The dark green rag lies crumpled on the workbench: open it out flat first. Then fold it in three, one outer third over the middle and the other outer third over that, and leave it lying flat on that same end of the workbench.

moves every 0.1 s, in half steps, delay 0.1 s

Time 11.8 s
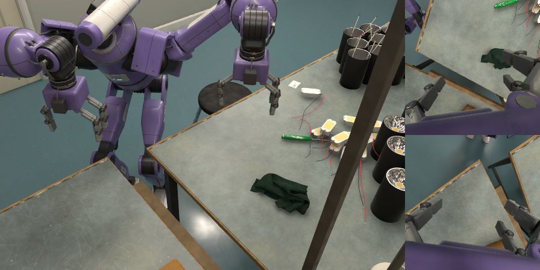C543 R414682451500600500599500490128e339638485 L533671467500600500599500490128e533628549

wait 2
R500502500 L500502500
Re498494501 Le504492502
Re498488501 Le505484503
R500500500e497484503 Le507482502
Re497484503 Le507482502
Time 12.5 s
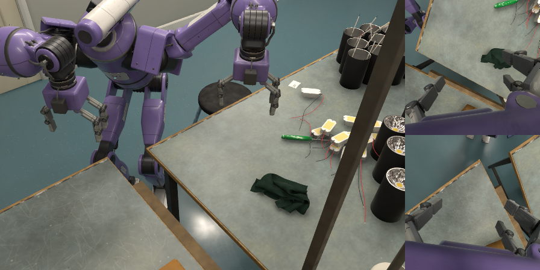C543 R414682451500600500599500490128e338636486 L533671467500600500599500490128e534625550

Re497482503 Le507478502
Re497480503 Le508476504
R500502500e498478504 L500502500e508474504
Re498478504 Le508472504
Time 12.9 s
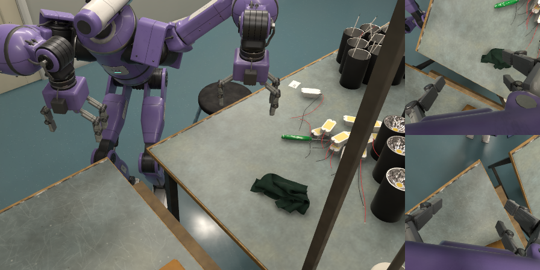C543 R414682451500600500599500490128e338631486 L533671467500600500599500490128e536620551

R500502500e497478503 Le510472502
Re497476503 Le510470502
Re500474503 Le510470502
Re500474503 Le508470501
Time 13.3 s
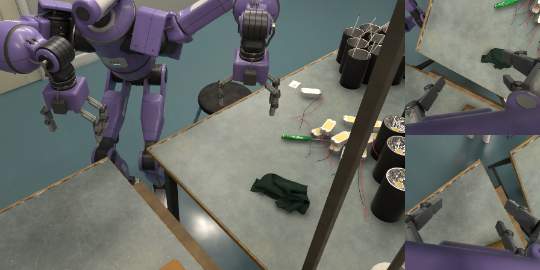C543 R414682451500600500599500490128e338626487 L532671467500600500599500490128e538613551

Re500476503 Le508470501
Re500476503 Le508470501
Re500474503 Le507470499
R500500500e501476502 Le507472499
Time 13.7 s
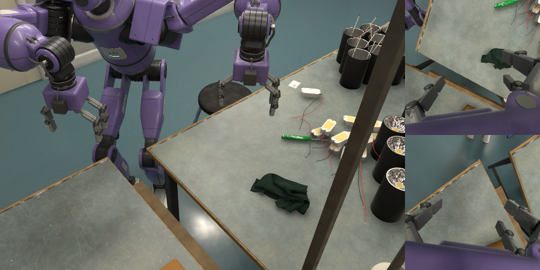C543 R414682451500600500599500490128e338620488 L532671467500600500599500490128e540607551

Re501478502 Le507476499
Re500480500 L500498500e506478500
R500498500e500484500 Le504480499
Re500486500 L500498500e504484499
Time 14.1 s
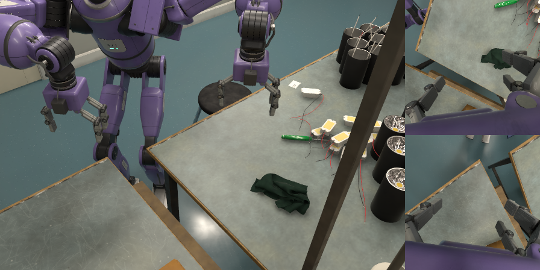C543 R414682451500600500599500490128e338616488 L533671467500600500599500490128e541602551

Re500488500 Le503488500
Re500490500 Le503490500
L500498500
hold
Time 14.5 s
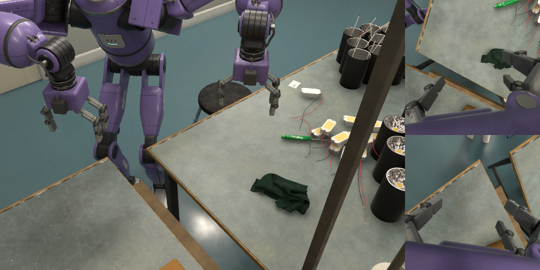C543 R414682451500600500599500490128e338613488 L533671467500600500599500490128e542600550

hold
hold
L503524487494498500460
L505554472490494501460
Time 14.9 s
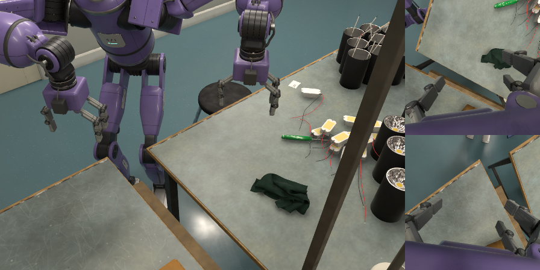C543 R414682451500600500599500490128e338614488 L533671467500600499599500490128e542600550

L506576461486492502460
L508588454483492501500
L508594454482492500460
L508592454480492498460
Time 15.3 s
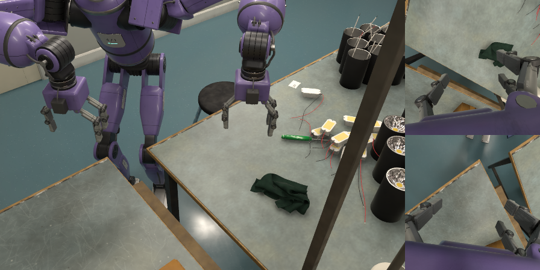C543 R414682451500600500599500490128e338614488 L534689458500599489600500496092e544606545

L507592452480492498460
L507592452480490501460
L510592453480490501460
L510590455482492500470
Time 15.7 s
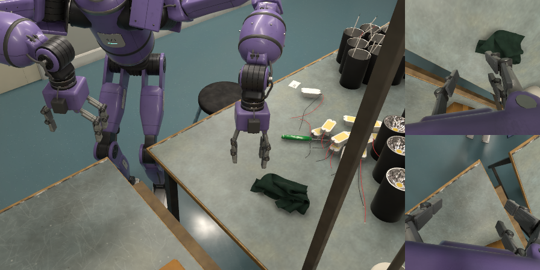C543 R414682451500600500599500490128e338614488 L536710447501597475600500503050e547617538

L506572464484494500500
L504550473489494499500
L504524486
L500508497
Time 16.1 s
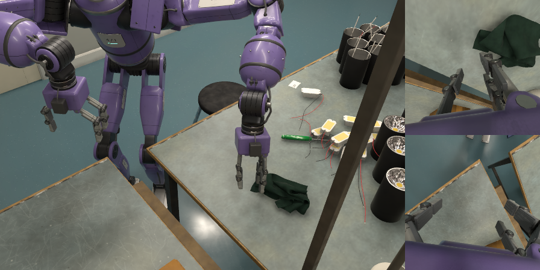C543 R414682451500600500599500490128e338614488 L537724440502594467600500507034e549625533

hold
hold
hold
hold
L501518502
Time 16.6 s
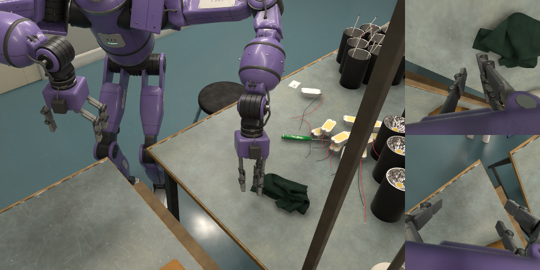C543 R414682451500600500599500490128e338614488 L537724440502594466600500507030e549625533

L501538502
R500500500 L502542499
L500534497
L500526500
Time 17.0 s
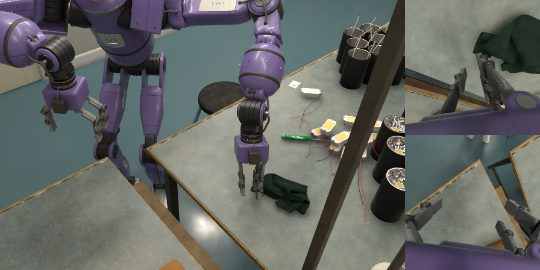C543 R414682451500600500599500490128e338614488 L538732440502594466600500507030e549630531

L498520501
L498520501
hold
L498520501
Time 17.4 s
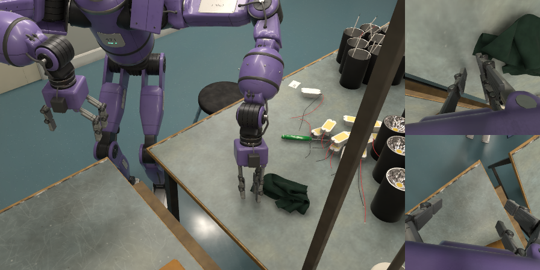C543 R414682452500600500599500490128e338614488 L538733440504594466600499507030e549631531

hold
hold
L472512510498500504500
L447504518
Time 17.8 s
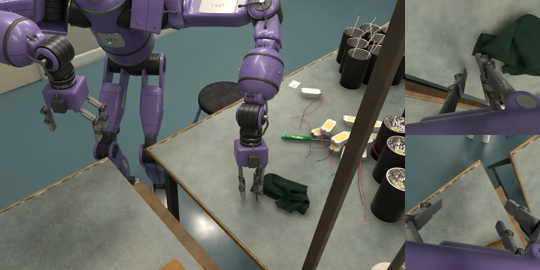C543 R414682452500600500599500490128e338614488 L538733440504594466600498507030e549631531

L428504526
L419504528
L418504530
L418504530
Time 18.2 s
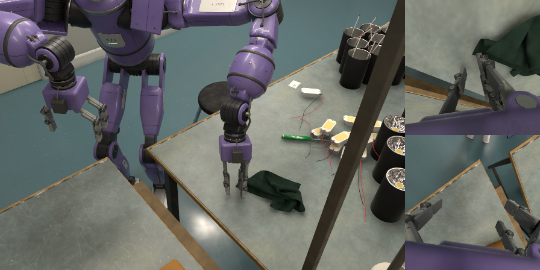C543 R414682452500600500599500490128e338614488 L522733445503594466600499507030e549630531

L417506535
L420506538
L425506547
L427506553
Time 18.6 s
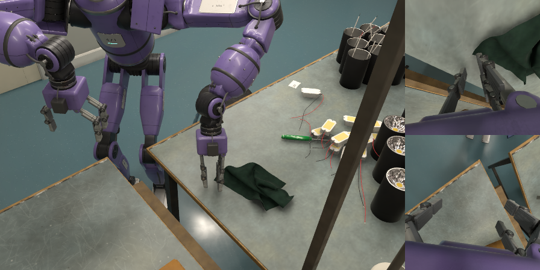C543 R414682452500600500599500490128e338614488 L505733453503594465600499507030e549632530

L430506556
L431506558
L433506557
L434506555e496528483
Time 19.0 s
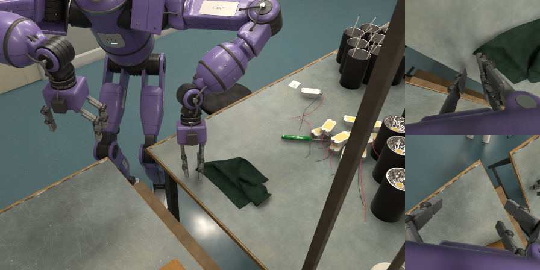C543 R414682451500600500599500490128e338614488 L490733464503594465600499507030e549636528

L443504548
L456504537
L475504521
hold
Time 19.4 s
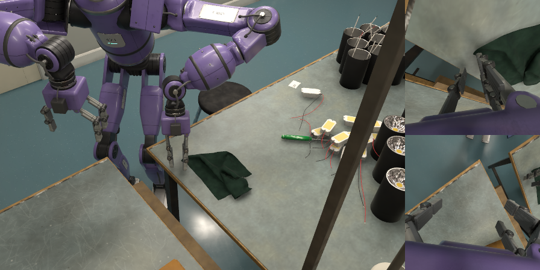C543 R414682451500600500599500490128e338614488 L479733473503594465600499507030e548641525

hold
hold
R527510495493492498460 L500478500
R558520491488482495460 L506452498501498502500
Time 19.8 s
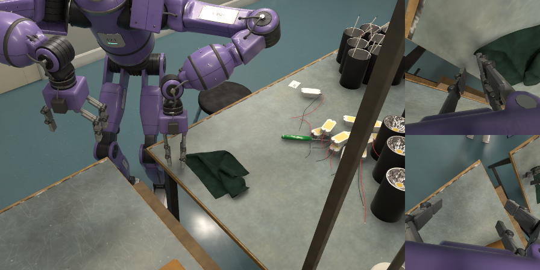C543 R416683451501600498600499492128e339614487 L479731473503594466600500507030e548640526

R579528488482474494460 L535446492504490499500
R591532484478472492500e550510482 L563456488510480494500
R596536484477470491460 L585478489515474493500
R599536485475468489460 L596498490516470491500
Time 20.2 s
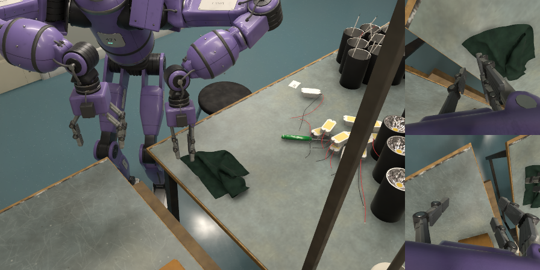C543 R435690448508598484599494514087e351617483 L491722472510596473598495520030e548627531

R599536485475468489460 L602506490518468490500
R598534483477470491460e557524486 L602506490518468490500
R596534484477470491460e556524489 L602506490518466490500
R598534486475468489474e555528491 L602506490518466490500
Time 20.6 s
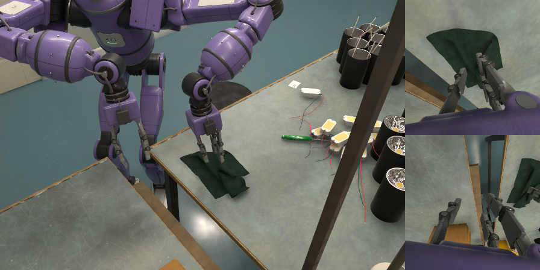C543 R457698445520594471592492538036e364623480 L514723470521597491589485543030e548624533

R596534484475468489500e555534493 L599506490518468490500e502506496
R598532483477468491500e556536495 L595506488517470489500e503522487
R598536486477468491500e560542497 L576504491514476491500
R599536485475470489500e558540501 L554508499510482494500
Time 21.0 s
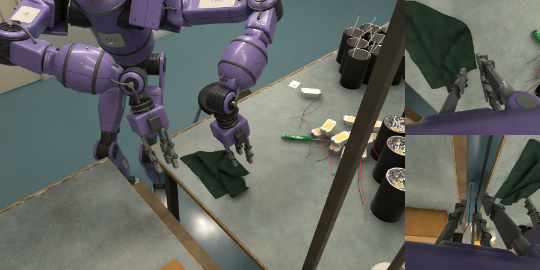C543 R479705442534586462580495560030e377631479 L534725468527596510576473559030e548628531

R596536487478472490500e558546504 L526500497505492496500
R593538487482474491500e562546508 L507500499
R591544487488482495500e573548515 L500500500499500498500
R585548489e579548522
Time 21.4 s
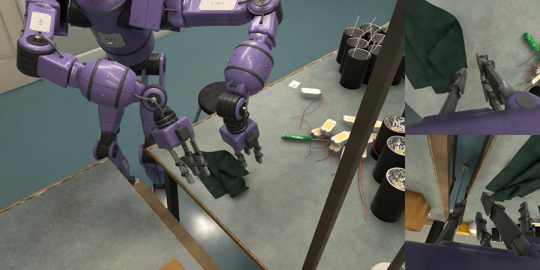C543 R500714439546579459567500574030e393642481 L538724468528595513574470561030e548629530

R567542493496498498500
R545532494
R522516495
hold
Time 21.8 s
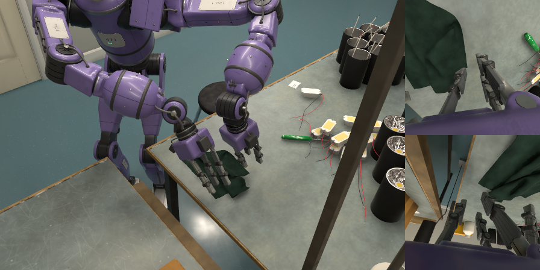C543 R511721438547578458566500575030e404649485 L538724468528595512573471561030e548629530

hold
hold
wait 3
R499502498
hold
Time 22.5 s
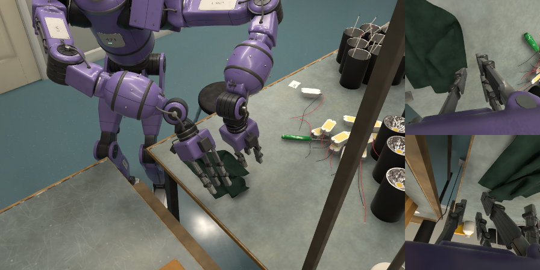C543 R511721438547578458567500575030e404649485 L538724468528595512573471561030e548629531

hold
hold
R500518500 L499520498
R503536500 L499536498
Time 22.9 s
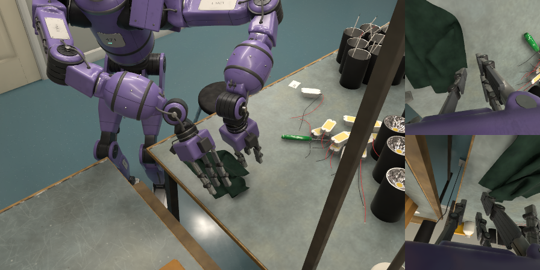C543 R511723437547578458567500575030e404650485 L538726467528595512574471561030e549630530

R503538500 L502538499
R500530500 L502530499
R500524500 L498524501
R501518502 L498518501
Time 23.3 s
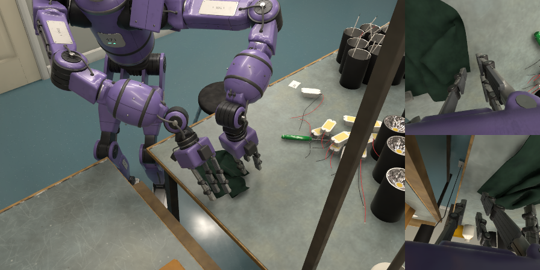C543 R511730437547578458567500575030e406655486 L538733467528595512573470561030e549634528

R500512500 L500512500
hold
hold
hold
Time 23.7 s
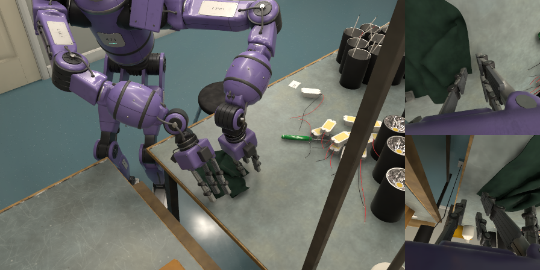C543 R511731437547577458567500575030e406656486 L537734467528595512574471561030e549635528

L516504510502494499500
L531504518502486499500
L546506530502480499500
R500506500 L552506537502474499500
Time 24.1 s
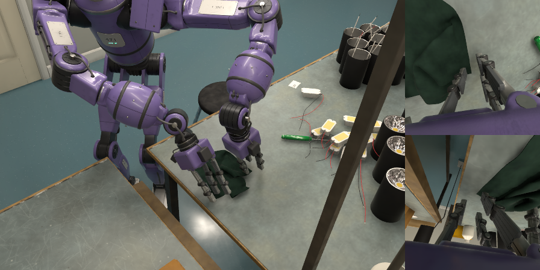C543 R511731437547577458567500575030e406656486 L543734470527595514568471568030e549632530

L549506545502472499500
L541506549502472499500
L529506554502472499500
L519506557502472499500
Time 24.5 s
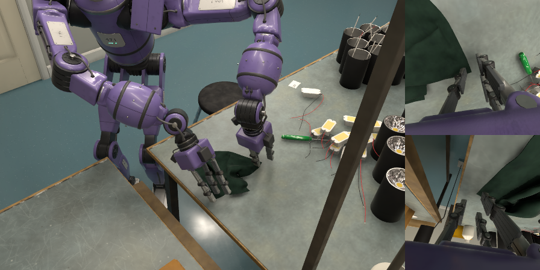C543 R511731437547577458567500575030e406656486 L551734480523595519552471581030e549624534

L510508562503472500500
L503508568503472500500
L495506572503470500500
L492506575503470500500
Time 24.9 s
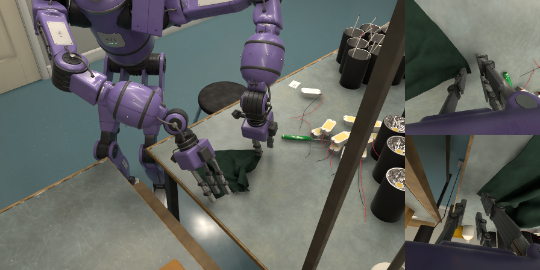C543 R511731437547577458567500575030e406656486 L551734494518595523533472590030e547615538

L490508571503472500500
L487506568503472500500
L481506568504472502500
Re504494502 L474508566504472502500
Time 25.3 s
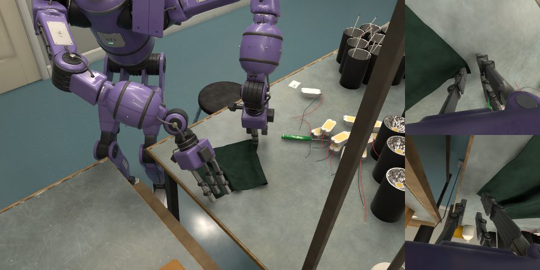C543 R511731437547577458567500575030e406656486 L548734508513596527513472595030e544607542

L469508565503472500500e494480515
R501506502 L463508568503472500500
R511506509 L459506569504474502500
R518506519e512514508 L456508569504476502500
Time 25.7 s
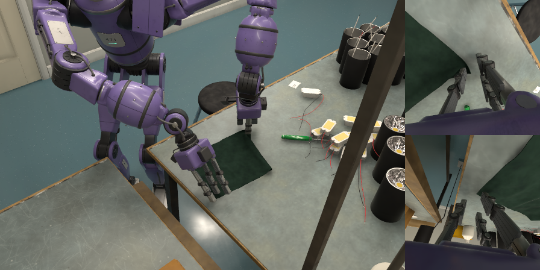C543 R512731438547578458567500575029e407655487 L540734521507596529493472596030e542601545

R523506525e511524509 L461508559504482502500
R523504525e513526510 L468506545504488502500
R517502514e509518508 L481506527
R507502505 L492508512504498502500
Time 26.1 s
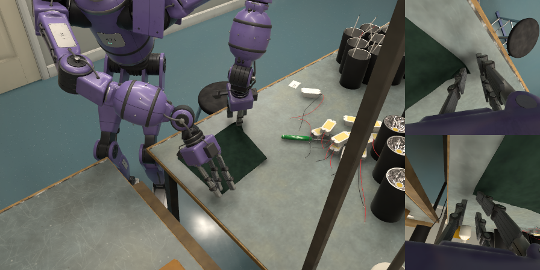C543 R516731443547578458567500575028e409660489 L534734530504596529484472595030e540598546

hold
hold
hold
hold
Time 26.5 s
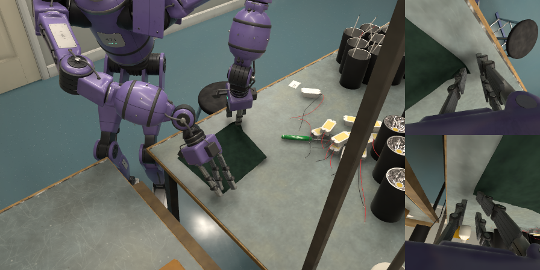C543 R516731443547578458567500575028e409660489 L534734530504595530484471594030e540598546

R489504496500504500500 L496506498
R474504493500506500500 L494506492
R455506496500508500500 L490506485501500502500
R443508501500510500500 L490504482
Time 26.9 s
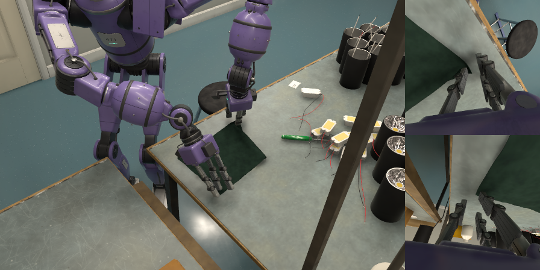C543 R511731442546577456570500572030e404659486 L533734529504595530484471594029e541600545

R437508503501510502500e451492479 L491502484
R439510505503510503500 L493502488
R440508509500512503500 L495502494
R439508515500512503500 L496502498
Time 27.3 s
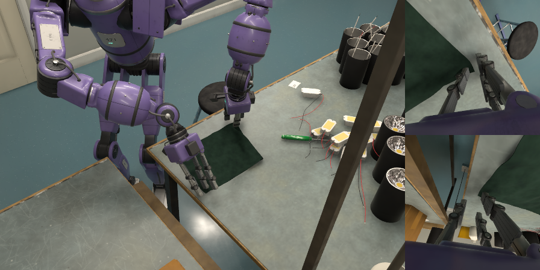C543 R499731444542577452575499566030e392658482 L532735526503595530484470594029e541601544

R443508522500510503500 L496502501
R447508527500510503500e462498492 L496502501
R457510526503510503500e472496495
R468510521503506503500e482498497 L498502501
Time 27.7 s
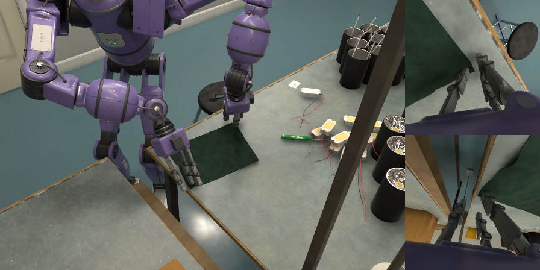C543 R488731449539577449580499560030e384658480 L531735526503595530484471594029e542601544

R482508513
R491508505500502503500
hold
hold
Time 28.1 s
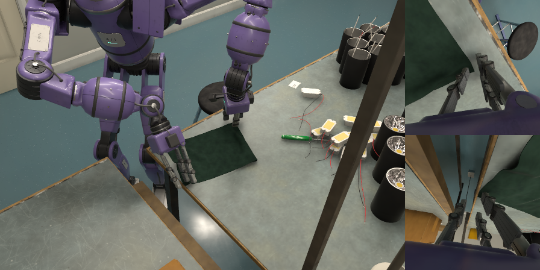C543 R486731450538577449581499559030e382658480 L531735526503595530484471594029e542601544

L499472498
L499446493500504500500
L502450462492524496500
L505470425485544494500
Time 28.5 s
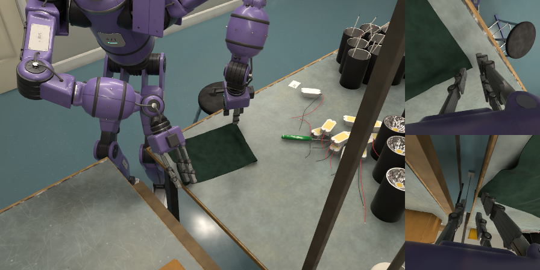C543 R486731450538577449581499559030e382658480 L531726523507596527491474596030e538595547

L507486405482554494500
L504496400481558495500
L504500400479560494500
L504500400478560492500
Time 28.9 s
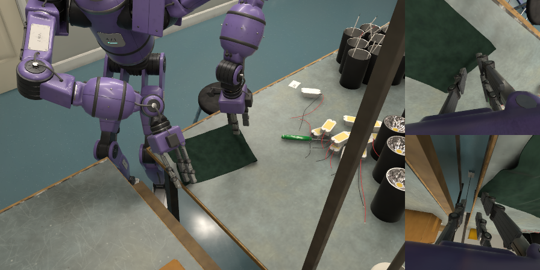C543 R486731450538577449581499559030e382658480 L532724501519598507533487593030e540598545

L503498401478560492500
L503498401479560494500
L503500398479560494500
L504504405479556494500
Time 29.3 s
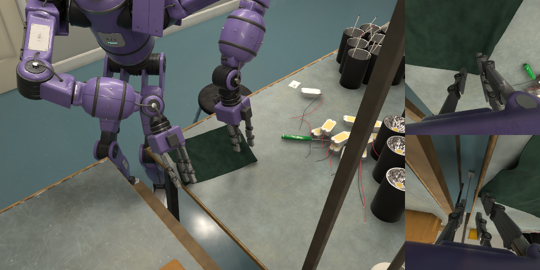C543 R486731450538577449581499559030e382658480 L533724479522596482571497570030e542603543

L504526436485538497500
L501548470492518499500
L501548492
L502532499
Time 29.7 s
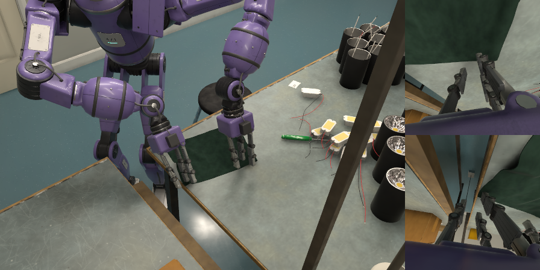C543 R486731450538577449581499559030e382658480 L533732470519594472583500556030e546611539

L500516500
hold
hold
L481506493
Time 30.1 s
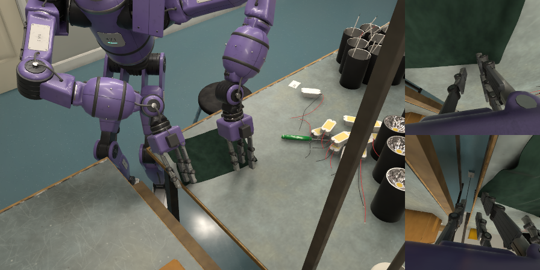C543 R486731450538577449581499559030e382658480 L533733470519594472583500556030e546613539

L463506487
L453506485
L452506483
L455506483
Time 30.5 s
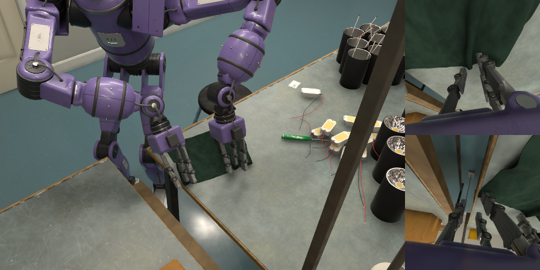C543 R486731450538577449581499559030e382658480 L525733467520594472583499556030e548619536

L460506487
L475506492
hold
hold
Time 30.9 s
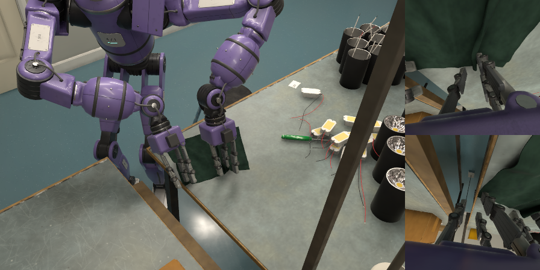C543 R486731450538577449581499559030e382658480 L519733465520594472583499556030e548623535

hold
L502478499
L513454500
L550460497
